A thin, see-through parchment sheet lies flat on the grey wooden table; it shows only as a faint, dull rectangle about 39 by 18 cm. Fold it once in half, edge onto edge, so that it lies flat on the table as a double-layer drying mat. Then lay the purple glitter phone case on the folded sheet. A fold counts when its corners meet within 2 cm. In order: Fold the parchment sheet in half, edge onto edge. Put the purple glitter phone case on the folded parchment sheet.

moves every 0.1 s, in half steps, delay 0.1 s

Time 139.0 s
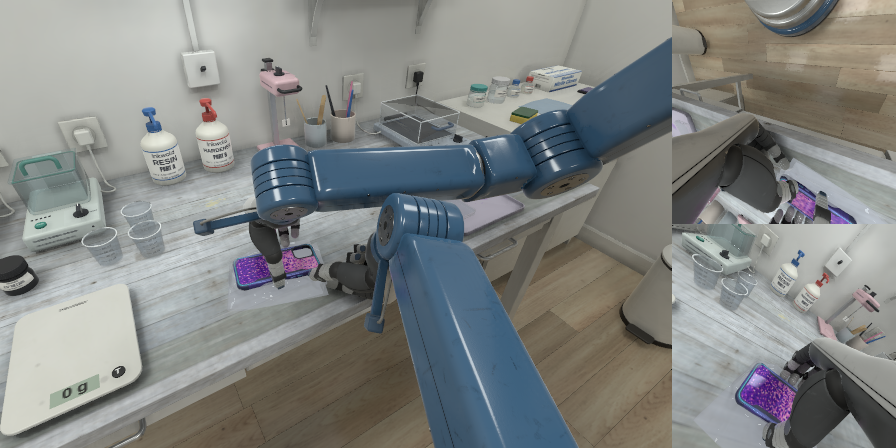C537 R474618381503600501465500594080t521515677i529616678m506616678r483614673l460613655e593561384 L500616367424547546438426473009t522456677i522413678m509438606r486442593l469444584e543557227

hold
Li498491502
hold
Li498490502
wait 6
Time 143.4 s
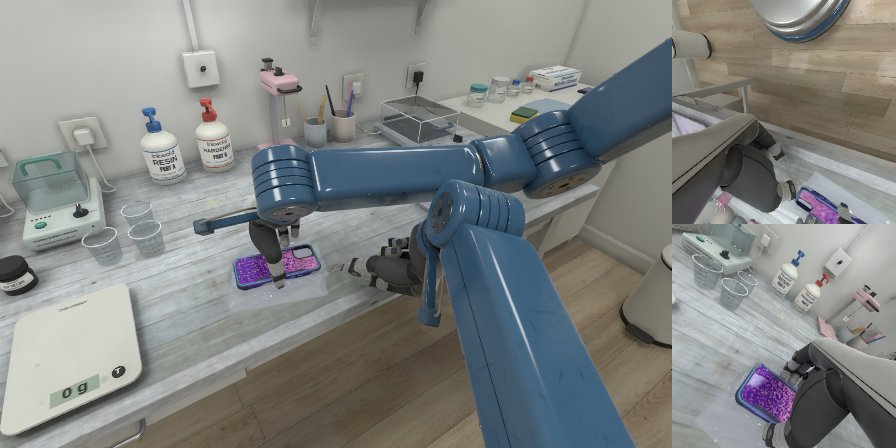C537 R474618381503600501464500593080t521515677i529616678m506616678r483614673l460613655e593561384 L516611365424546546438426473012t522456677i522408679m508438606r486442593l469444584e547561225

L500498500m499500500
hold
hold
hold
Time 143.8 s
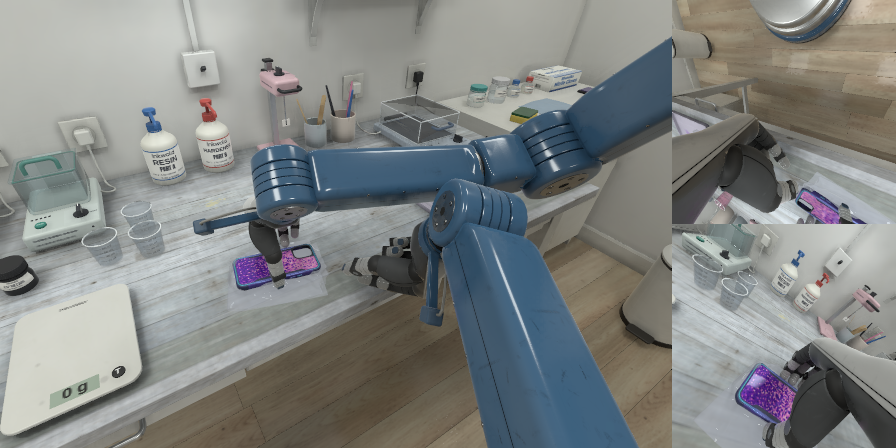C537 R474618381503600501465500593080t521515677i529616678m506616678r483614673l460613655e593561384 L516611366424547546438426473010t522456677i523411679m508438606r486442593l469444584e547561225

hold
Lm499500500
hold
Li501500500
hold
hold
Li501500500m499500500
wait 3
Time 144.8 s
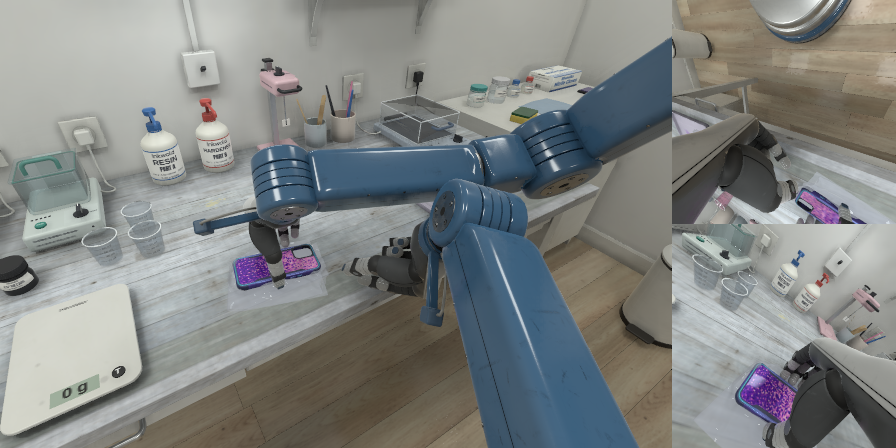C537 R474618381503600501465500593080t521515677i529616678m506616678r483614673l460613655e593561384 L516611366424547546438426473010t522456677i525412679m506438606r486442593l469444584e547561225

hold
hold
Lm499500500
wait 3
Li501500500m499500499
hold
Lm498500500
hold
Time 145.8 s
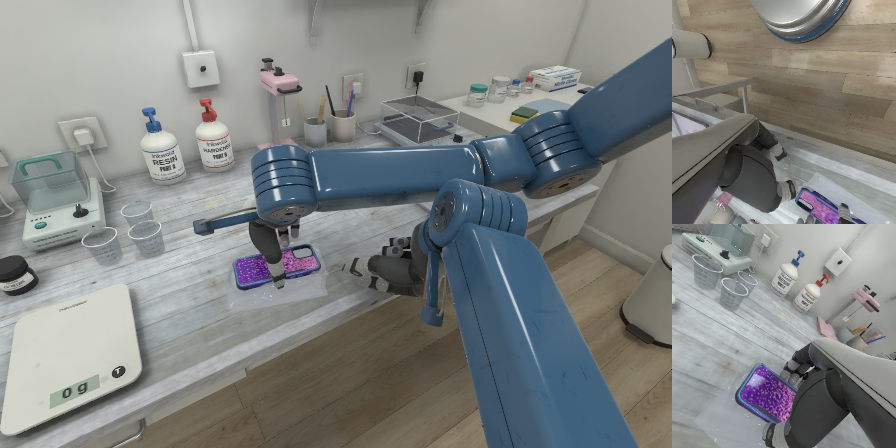C537 R474618381503600501465500593080t521515677i529616678m506616678r483614673l460613655e593561384 L516611366424547546438426473009t522456677i527413678m504438606r486442593l469444584e547561225

Li501499500
Lm499501500
Lm498501499
Li501498500
hold
Li501498500m498500500
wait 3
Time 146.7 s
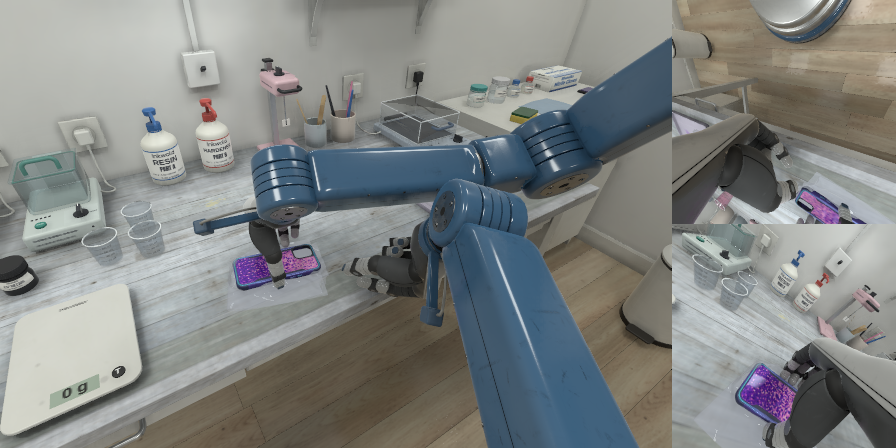C537 R474618381503600501465500593080t521515677i529616678m506616678r483614673l460613655e593561384 L516611366424547546438426473009t522456677i530412678m502438606r486442593l469444584e547561225

hold
hold
hold
hold
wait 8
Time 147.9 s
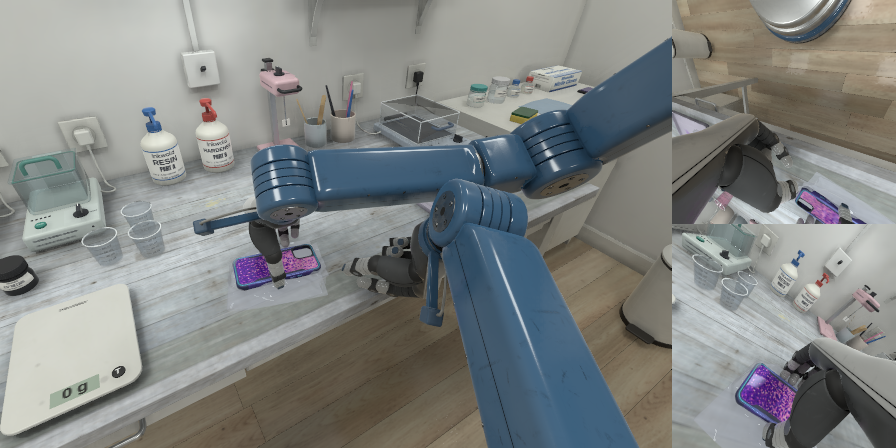C537 R474618381503600501465500593080t521515677i529616678m506616678r483614673l460613655e593561384 L516611366424547546438426473009t522456677i530412678m502438606r486442593l469444584e547561225

hold
hold
hold
hold
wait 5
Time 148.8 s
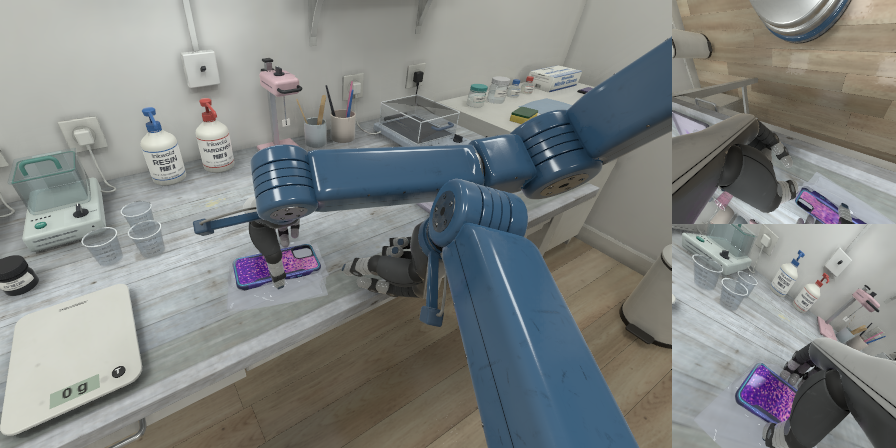C537 R474618381503600501465500593080t521515677i529616678m506616678r483614673l460613655e593561384 L516611366424547546438426473009t522456677i530412678m502438606r486442593l469444584e547561225

hold
hold
hold
Lr499501500
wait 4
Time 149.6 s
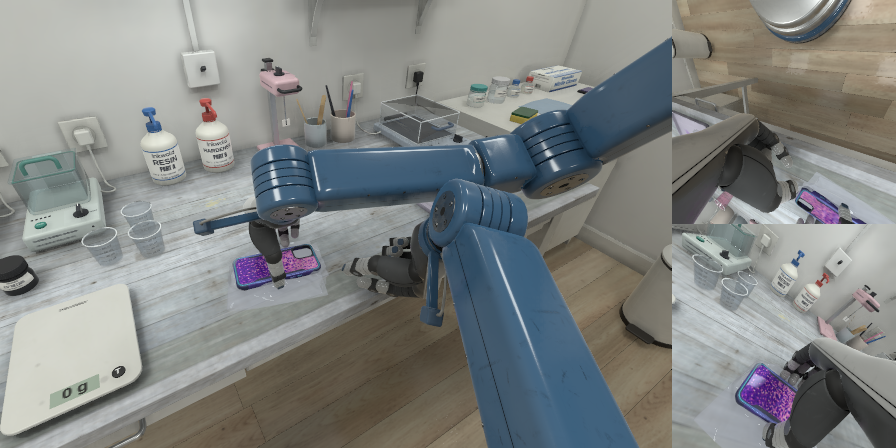C537 R474618381503600501465500593080t521515677i529616678m506616678r483614673l460613655e593561384 L516611366424547546438426473009t522456677i530412678m502438606r485443594l469444584e547561225

hold
hold
Lr501500500
hold
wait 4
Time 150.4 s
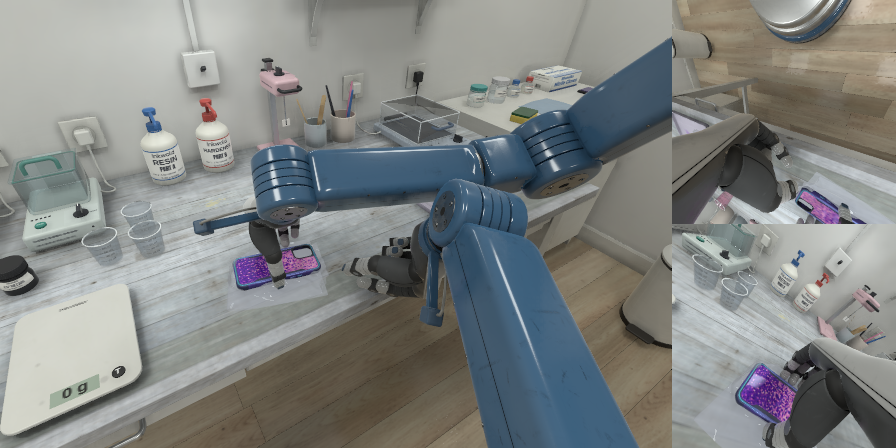C537 R474618381503600501465500593080t521515677i529616678m506616678r483614673l460613655e593561384 L516611366424547546438426473009t522456677i530412678m502438606r486443594l469444584e547561225

hold
hold
hold
hold
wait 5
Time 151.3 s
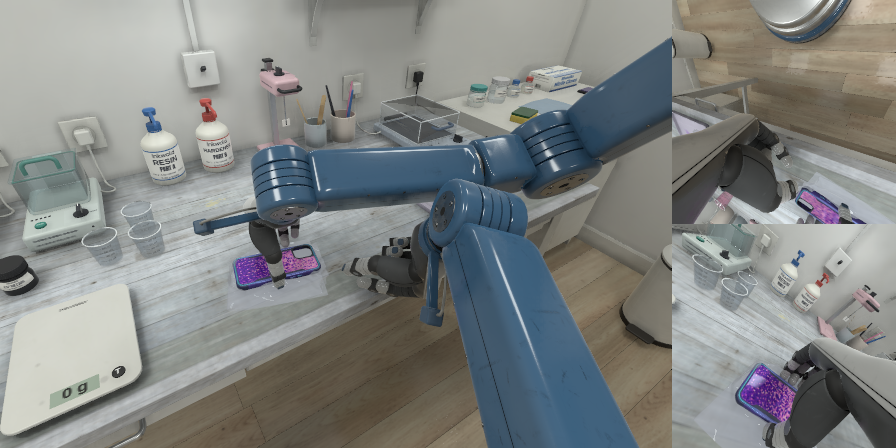C537 R474618381503600501465500593080t521515677i529616678m506616678r483614673l460613655e593561384 L516611366424547546438426473009t522456677i530412678m502438606r486443594l469444584e547561225

hold
hold
hold
hold
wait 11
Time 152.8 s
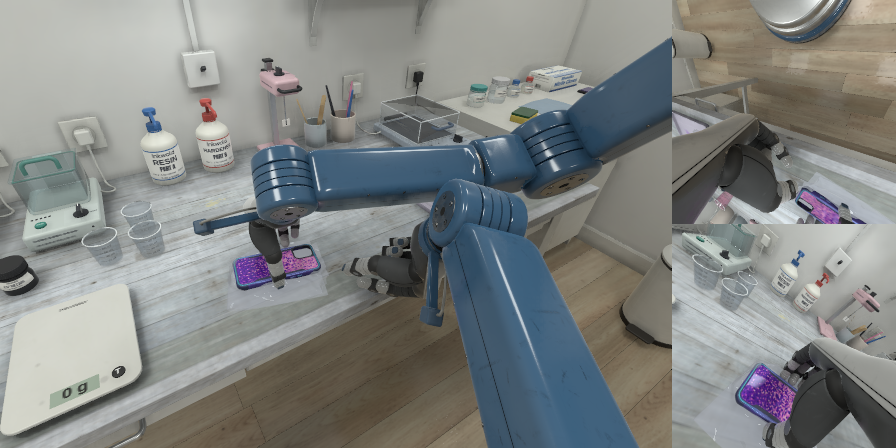C537 R474618381503600501465500593080t521515677i529616678m506616678r483614673l460613655e593561384 L516611366424547546438426473009t522456677i530412678m502438606r486443594l469444584e547561225

hold
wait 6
Lr499500500
hold
hold
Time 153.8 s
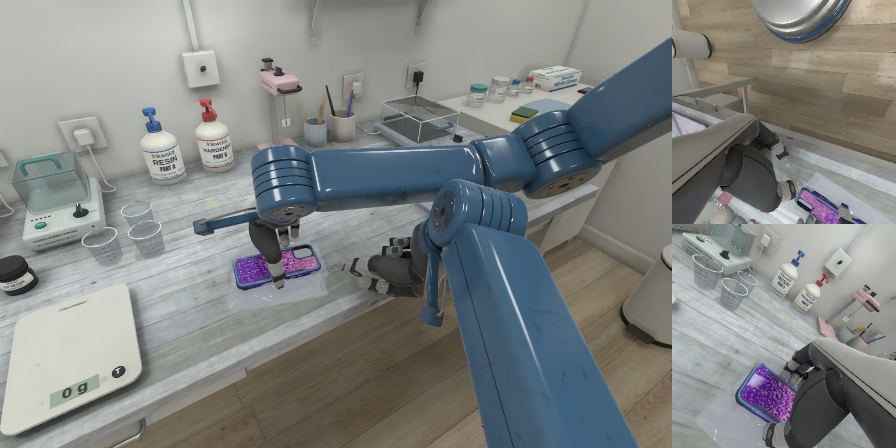C537 R474618381503600501465500593080t521515677i529616678m506616678r483614673l460613655e593561384 L516611366424547546438426473009t522456677i530412678m502438606r485443594l469444584e547561225

hold
hold
hold
Lr501500500
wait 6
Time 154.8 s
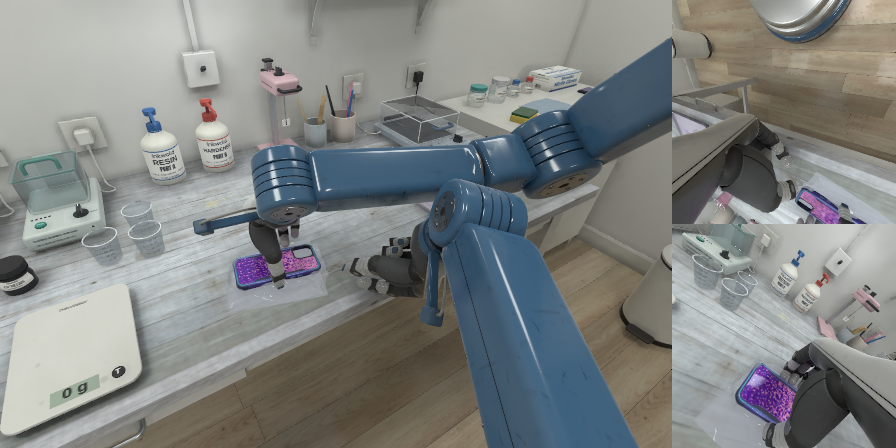C537 R474618381503600501465500593080t521515677i529616678m506616678r483614673l460613655e593561384 L516611366424547546438426473009t522456677i530412678m502438606r486443594l469444584e547561225

hold
hold
hold
hold
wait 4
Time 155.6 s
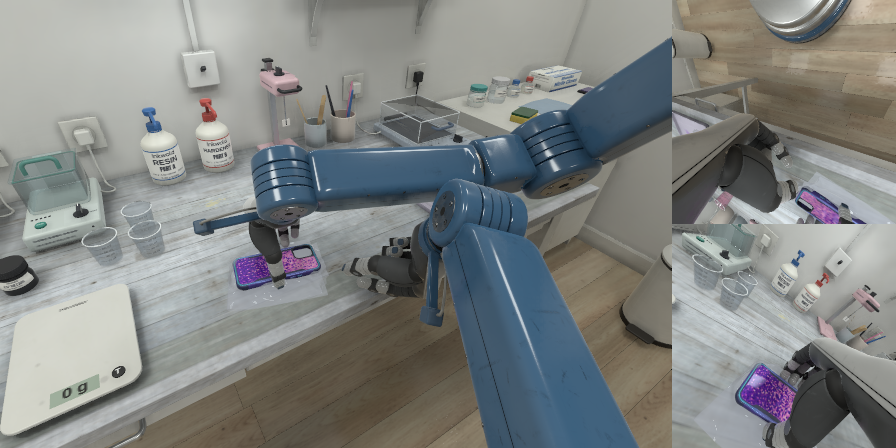C537 R474618381503600501465500593080t521515677i529616678m506616678r483614673l460613655e593561384 L516611366424547546438426473009t522456677i530412678m502438606r486443594l469444584e547561225

hold
hold
hold
hold
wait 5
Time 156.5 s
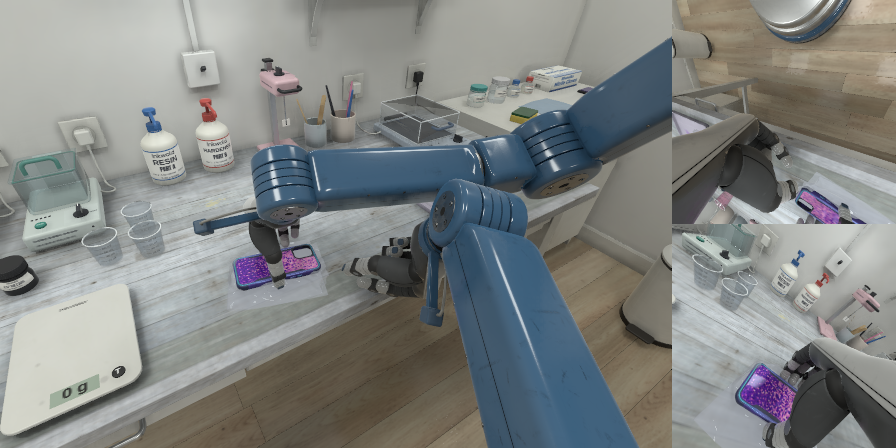C537 R474618381503600501465500593080t521515677i529616678m506616678r483614673l460613655e593561384 L516611366424547546438426473009t522456677i530412678m502438606r486443594l469444584e547561225

hold
hold
hold
hold
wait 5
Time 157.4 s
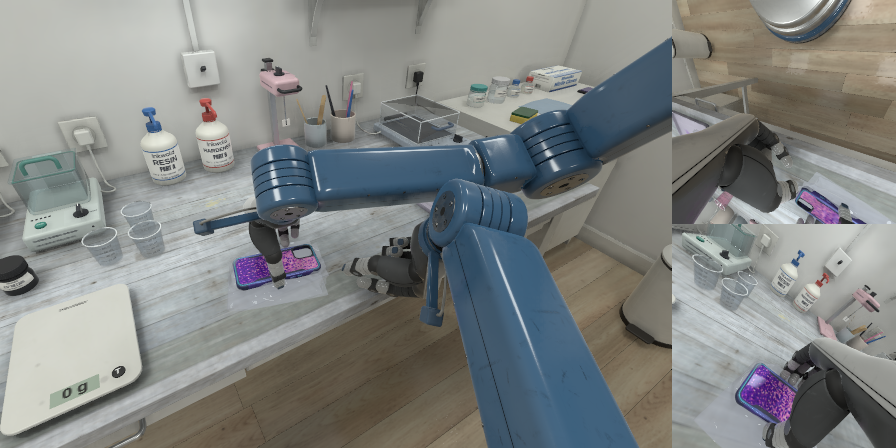C537 R474618381503600501465500593080t521515677i529616678m506616678r483614673l460613655e593561384 L516611366424547546438426473009t522456677i530412678m502438606r486443594l469444584e547561225

hold
hold
hold
hold
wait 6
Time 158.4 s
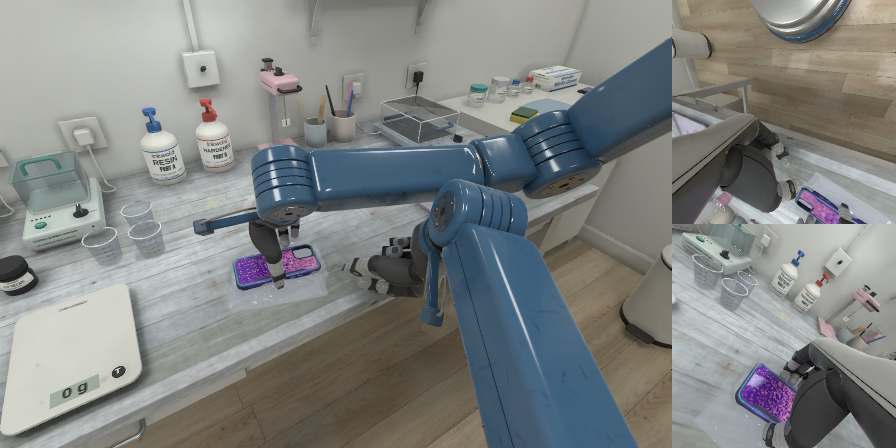C537 R474618381503600501465500593080t521515677i529616678m506616678r483614673l460613655e593561384 L516611366424547546438426473009t522456677i530412678m502438606r486443594l469444584e547561225

hold
hold
hold
hold
hold
hold
hold
hold
Lr499500500
hold
hold
hold
hold
hold
Lr501500500
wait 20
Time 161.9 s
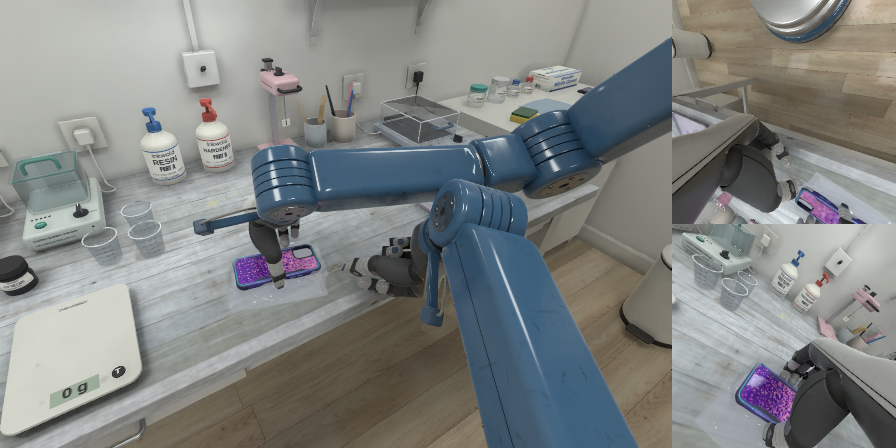C537 R474618381503600501465500593080t521515677i529616678m506616678r483614673l460613655e593561384 L516611366424547546438426473009t522456677i530412678m502438606r486443594l469444584e547561225

hold
hold
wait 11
L503498497
R503490499498500506500 L516496491
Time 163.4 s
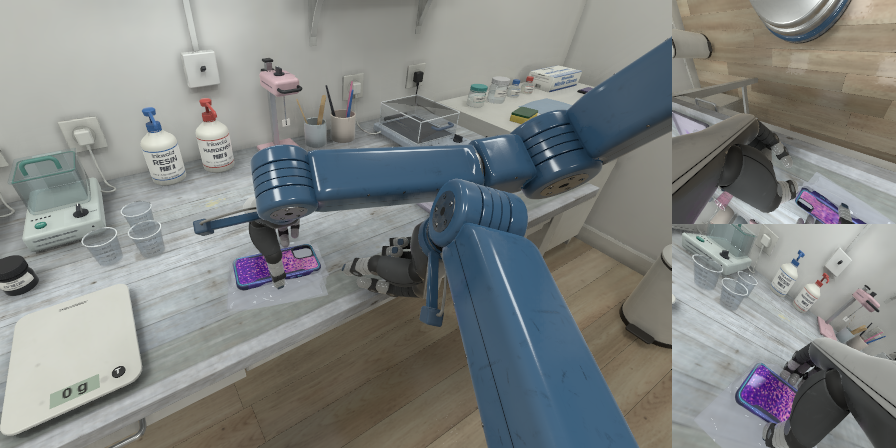C537 R474618381503600501465500593080t521515677i529616678m506616678r483614673l460613655e593561384 L516611366424547546438426473009t522456677i530412678m502438606r486443594l469444584e547561225

R506482500496500511500 L529494482
R510474501494500517500 L537494477
R512472502491500520500 L535494476
R514472503489500526500 L535494476e506504483
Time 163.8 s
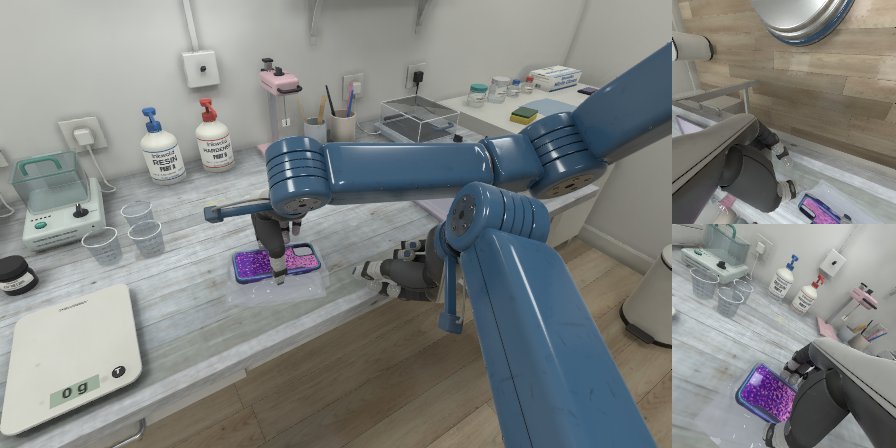C537 R475615381494600498465500594080t521515677i529616678m506616678r483614673l460613655e597563386 L521610362424547546438426473009t522456677i530412678m502438606r486443594l469444584e549562222

R515472505489500528500 L532494479
R518476504489494526500e559510532 L522496486
R516480501491488520500e555504537
R517488499496480513500 L501498498
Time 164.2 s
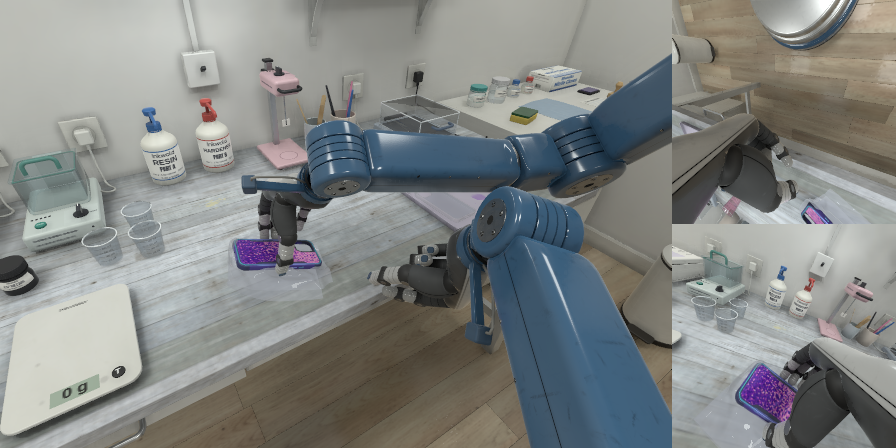C537 R477610382477597490462500593080t521515677i529616678m506616678r483614673l460613655e609566391 L526609359424546546438426473009t522456677i530412678m502438606r486443594l469444584e550563219

R517494499497472508500
R515496499499468502500
R517496499498468499500
R517496499497468501500
